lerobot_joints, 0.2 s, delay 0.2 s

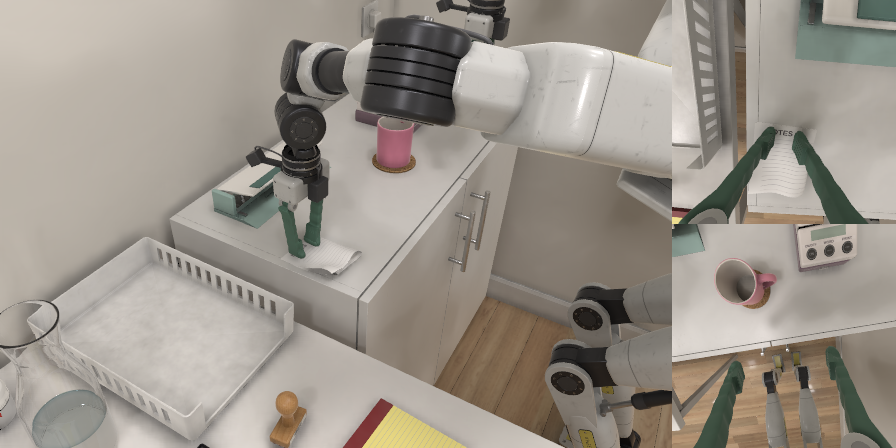R joints 166 7 -110 104 -66 34 -173, 510 -44 983, 0 0 -100, 0 -100 0, 124. L joints 148 39 -127 87 -67 18 -49, 645 391 817, 0 0 -100, -9 -100 0, 27. Torso joints 290. Camera 170 1058 1469, 42 -68 -60, -85 -52 0
{"right_j1.pos": 165.8, "right_j2.pos": 7.4, "right_j3.pos": -109.8, "right_j4.pos": 104.4, "right_j5.pos": -66.0, "right_j6.pos": 34.4, "right_j7.pos": -172.5, "right_grip.pos": 100, "left_j1.pos": 147.6, "left_j2.pos": 39.1, "left_j3.pos": -127.1, "left_j4.pos": 86.8, "left_j5.pos": -67.3, "left_j6.pos": 17.6, "left_j7.pos": -49.3, "left_grip.pos": 22, "t1.pos": 290.3}

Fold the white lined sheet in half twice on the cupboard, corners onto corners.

{"right_j1.pos": 165.8, "right_j2.pos": 7.3, "right_j3.pos": -109.8, "right_j4.pos": 104.3, "right_j5.pos": -66.0, "right_j6.pos": 34.4, "right_j7.pos": -172.6, "right_grip.pos": 100, "left_j1.pos": 148.0, "left_j2.pos": 36.6, "left_j3.pos": -127.9, "left_j4.pos": 87.6, "left_j5.pos": -69.5, "left_j6.pos": 14.8, "left_j7.pos": -47.1, "left_grip.pos": 29, "t1.pos": 290.2}
